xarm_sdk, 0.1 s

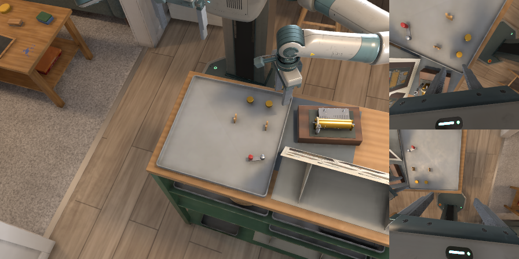R 442 11 1185, 0 0 -100, 0 -100 0, 128. L 415 332 953, 0 0 -100, -76 -65 0, 52. Camera 1069 470 1955, -37 -31 -87, -43 89 -14
right.set_servo_cartesian([442.1, 11.2, 1185.4, 179.9, 0.1, 0.0])
right.set_gripper_position(850)
left.set_servo_cartesian([414.6, 331.7, 953.3, -179.9, 0.0, -49.8])
left.set_gripper_position(347)

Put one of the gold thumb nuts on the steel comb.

right.set_servo_cartesian([441.9, 11.3, 1185.4, 179.9, 0.1, 0.0])
left.set_servo_cartesian([415.6, 314.4, 941.2, -179.9, 0.0, -37.3])
left.set_gripper_position(320)
